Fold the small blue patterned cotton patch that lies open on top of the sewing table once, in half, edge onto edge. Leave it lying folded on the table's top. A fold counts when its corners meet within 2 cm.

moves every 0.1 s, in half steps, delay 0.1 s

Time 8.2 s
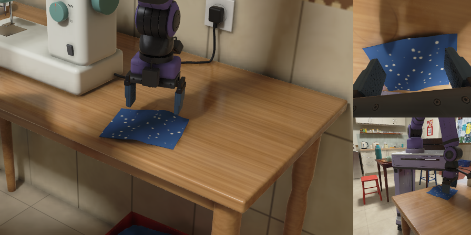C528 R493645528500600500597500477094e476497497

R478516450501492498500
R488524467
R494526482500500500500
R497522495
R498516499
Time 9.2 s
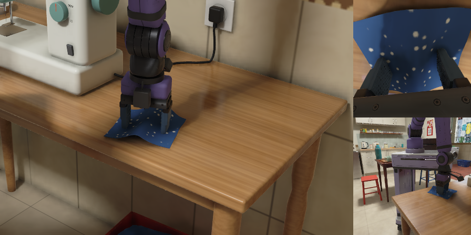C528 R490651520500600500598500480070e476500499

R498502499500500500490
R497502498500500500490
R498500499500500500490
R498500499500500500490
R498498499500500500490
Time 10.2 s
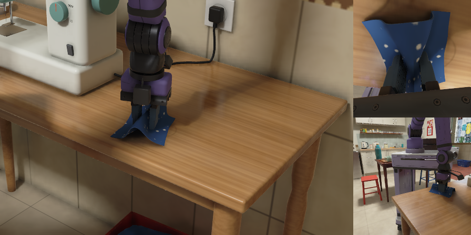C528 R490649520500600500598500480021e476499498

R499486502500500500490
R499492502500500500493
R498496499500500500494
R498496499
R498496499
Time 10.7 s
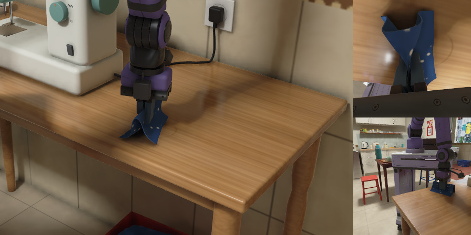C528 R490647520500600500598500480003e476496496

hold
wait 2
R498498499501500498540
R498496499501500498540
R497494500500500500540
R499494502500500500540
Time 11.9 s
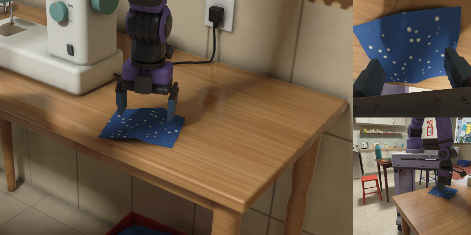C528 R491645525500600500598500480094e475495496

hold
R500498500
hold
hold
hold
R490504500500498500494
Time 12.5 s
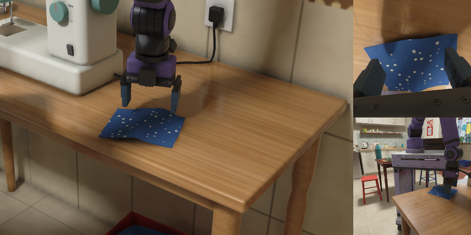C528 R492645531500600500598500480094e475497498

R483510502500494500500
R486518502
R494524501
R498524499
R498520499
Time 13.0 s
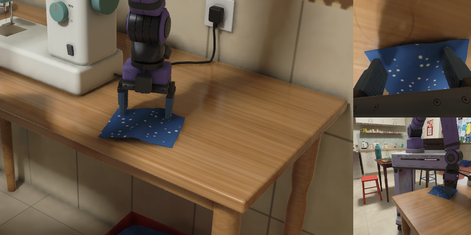C528 R490650532500600500599500483088e475501501

R498514499
R498508499500500500483
hold
R496506499500500500490
R496504499500500500490
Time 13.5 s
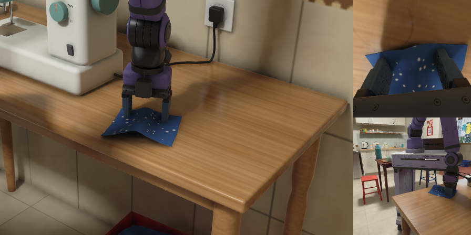C528 R490652532500600500599500483071e475503502

R497502498500500500490
R498500499500500500490
R498500499500500500490
R497496498500500500490
R497492498500500500490
R498486499
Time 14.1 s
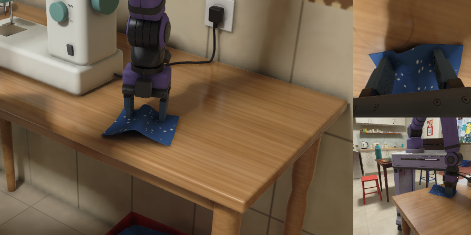C528 R490651532500600500599500483055e475502502

R500480500500500500490
R498480499500500500490
R498484499500500500490
R498490499500500500490
R498492499500500500490
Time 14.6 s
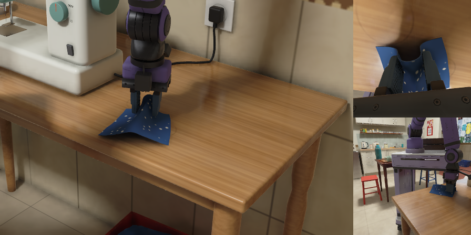C528 R490647532500600500599500483032e474499500

R498494499500500500490
R500496500500500500490
R500496500500500500490
R497496500500500500494
R497498500500500500494
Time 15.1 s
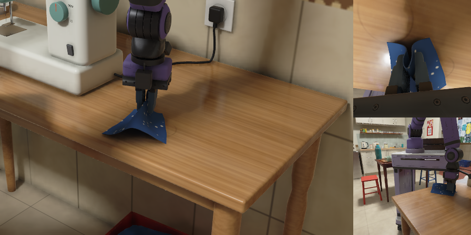C528 R490646532500600500599500483012e474498500

R498498499
R498498499500500500540
R498496499501500498540
R498496499501500498540
R498496499500498500540
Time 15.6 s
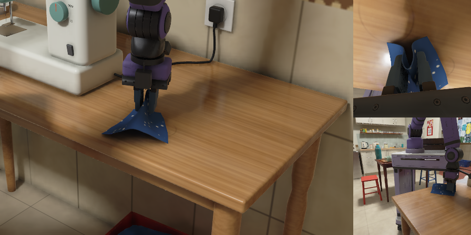C528 R490646532500600500599500483029e474498500

R500494497500500500540
R498488493500500500527
R495482481
R491488450
R486496420
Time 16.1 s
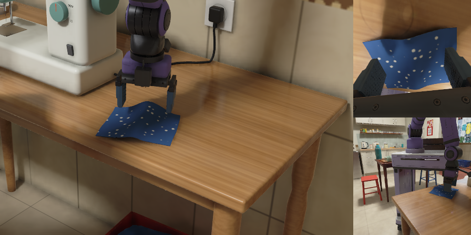C528 R489644530500600500599500483094e474496498

R483498408
R485498412
R489498446
R494498482
R497498498
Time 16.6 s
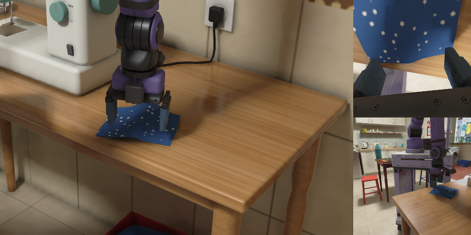C528 R486644509500600500599500483094e474491493

R500498500
hold
hold
hold
R499498502
hold
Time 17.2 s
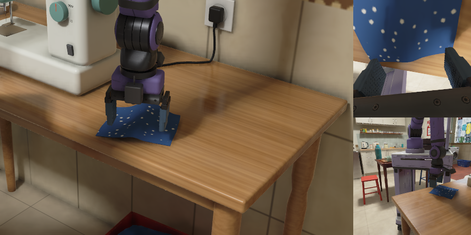C528 R486644509500600500599500483094e474491493

hold
hold
R496508505500496500493
R494518508500494500500
R496524505500496500500
R497526500
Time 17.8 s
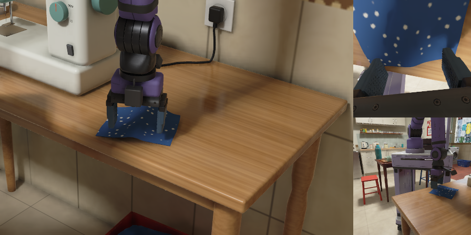C528 R485647511500600500599500486087e475495496

R498524499
R500520500
R500516500
R498508499500500500490
R497508500500500500490
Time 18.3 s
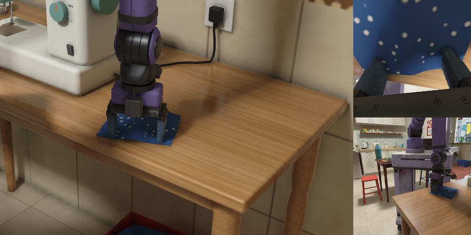C528 R485651511500600500599500486085e475498499

R496506499500500500490
R496504499500500500490
R496504499500500500490
R497502500500500500490
R498500499500500500490
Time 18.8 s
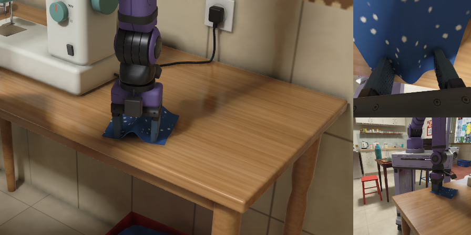C528 R485651511500600500599500486057e475498499

R498496499500500500490
R498492499500500500490
R497484500500500500490
R497476500500500500490
R498472499500500500490
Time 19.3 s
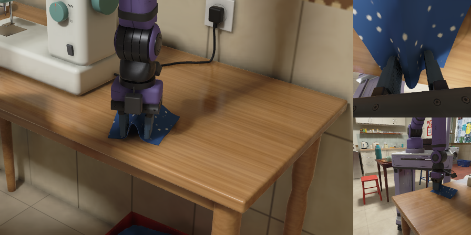C528 R485649511500600500599500486034e475497498

R498472499502500501490
R496472499503500510490
R491474498502500520490
R487472500503500528491
R483470502504500534493
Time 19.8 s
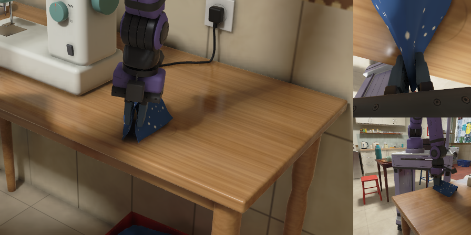C528 R484642511490599501599510486007e480492486

R480472502506500535500
R480478502505500532495
R488486503505500519500
R494494501502500507500
hold
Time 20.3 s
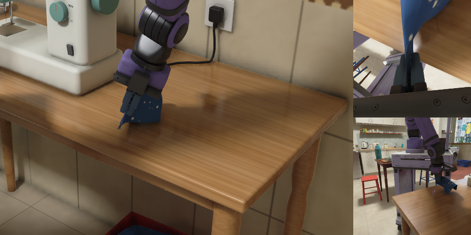C528 R480637511466594505593534487003e496498460

hold
hold
R498500499
hold
R497500498
hold
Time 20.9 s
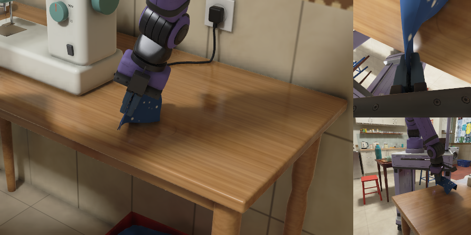C528 R480637511466594505593534487003e496498460

hold
hold
hold
R492494501502500517500
R483490502504500531500
R484490500506500535500
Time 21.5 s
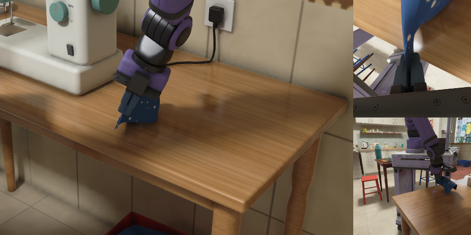C528 R478637511456590506589544488003e500503454

R486492502506500538500
R492496501506500538500
R496502499504500537500
R501508498506500535500
R507514498506500535500
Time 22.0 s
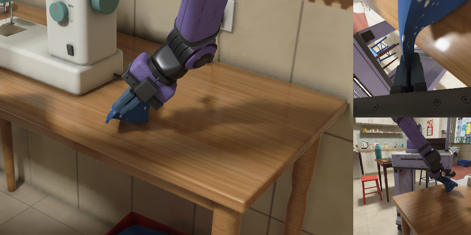C528 R477636512430571509571570490003e508519441

R517524498503500525500
R525530497502500514500
R531532496
R535532494
R532526495
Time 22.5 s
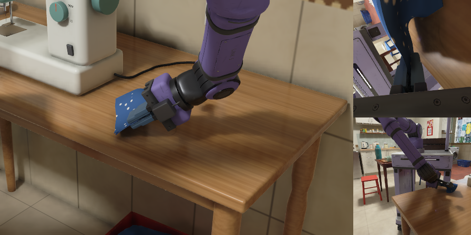C528 R483644511420559511558581492003e512536436

R527520495
R514510498
hold
hold
hold
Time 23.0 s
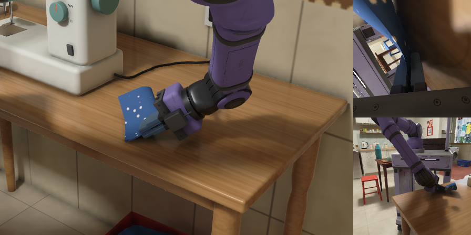C528 R488648510420559510558581492003e512541437

hold
hold
hold
hold
R494490501500500500517
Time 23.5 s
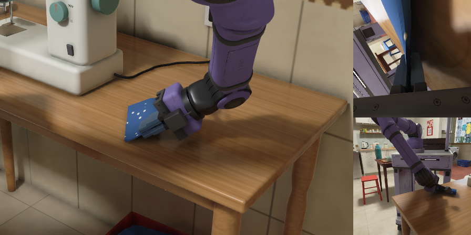C528 R488648510420559510558581492003e512541437

R489482501500500500537
R486478502
R483478502500500500525
R483480502
R489482501
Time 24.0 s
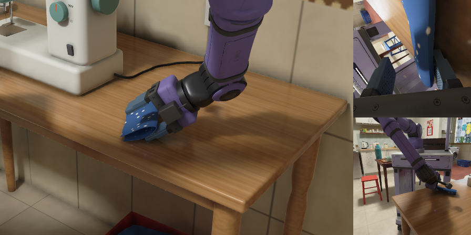C528 R485643510420559510558581492060e512536437

R506488499
R525494497
R541498494
R545498492
R542490485e501508483
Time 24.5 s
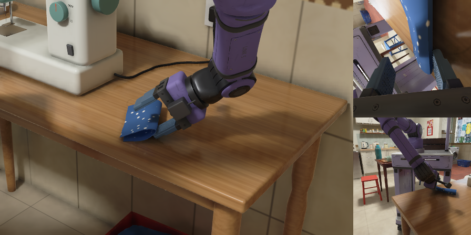C528 R492641509420559510558581492060e512536436

R537480478500500497534e500492477
R531460471500502484500
R521440463497500472500
R508430451494500465500
R499428440494500462500
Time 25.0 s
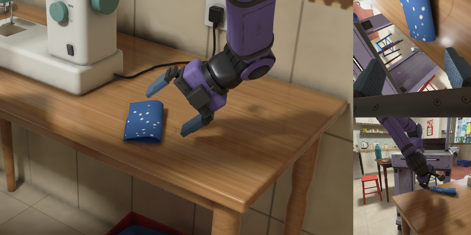C528 R500631502429570510569571491094e510525430

R489434430496500463500
R483442428496500466500
R489466453496500479500
R496488486
hold
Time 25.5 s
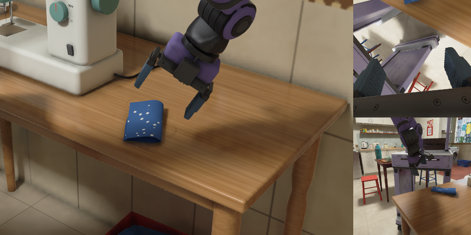C528 R498618487451587507586550488094e497494423

hold
R496516538499496489460
R494534572499494476460
R493538586498494473460
R494538585498496473460
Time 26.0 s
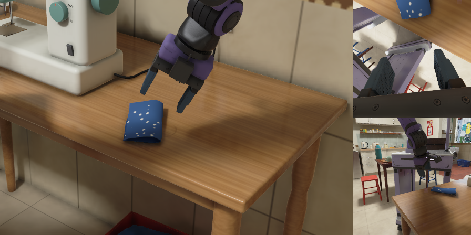C528 R497624499462593504592538491046e497494438

R493538586497496472460
R493538586498494470475
R494536585499494472500
R496536583498496473500
R494536585497496472500
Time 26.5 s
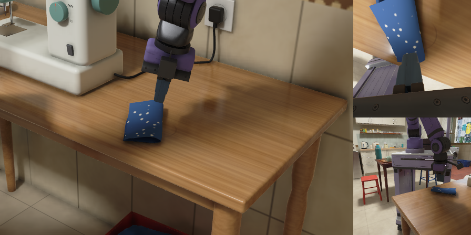C528 R496634520485599502599515494000e492494465

R495534578498494473500
R496536548499496482500
R499538512
R500532500
R498526499
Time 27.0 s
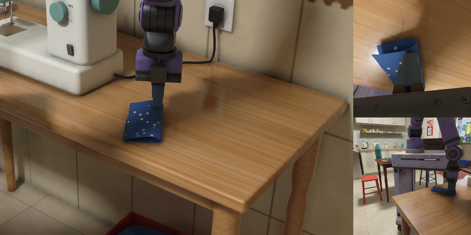C528 R496645533500600500600500497000e481499492

R497520498
R498518499
R498516499
R498514499
R500510500
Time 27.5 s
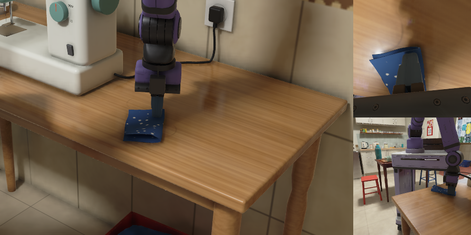C528 R495651533500600500600500497000e482505495

R500508500
R498504499
hold
hold
R498482499e505490484
R498456499e503470474
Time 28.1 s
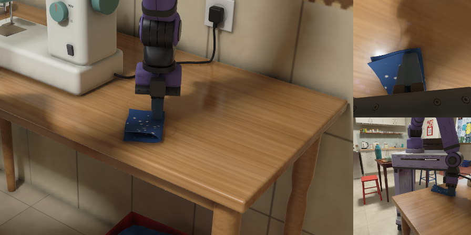C528 R496651533500600500600500497000e482505495

R498432499e494450469
R497422495500500500540e488442463
R499414479500500500540e487434452
R498414460500500500540
R498422435500500500540
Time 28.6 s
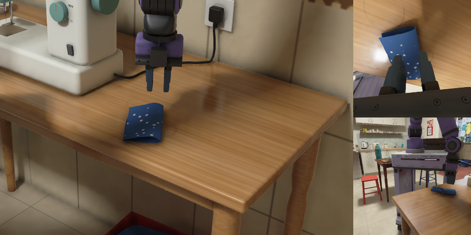C528 R496631530501600500600499497034e480491486

R497438416499500502540
R497458411499500502532
R496472415500500500500
R497486449
R498494483
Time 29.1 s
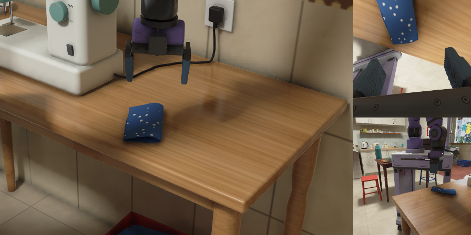C528 R495619509500600500600500497094e476475468

hold
hold
hold
hold
R498498499
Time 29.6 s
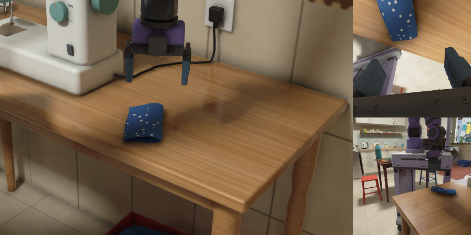C528 R495618508500600500600500497094e476474467

hold
hold
hold
hold
hold
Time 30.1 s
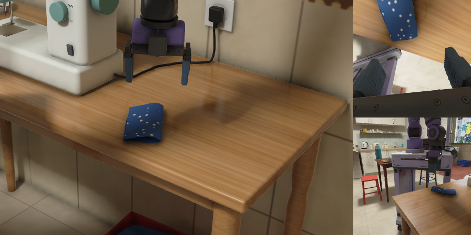C528 R495618508500600500600500497094e476474467

done
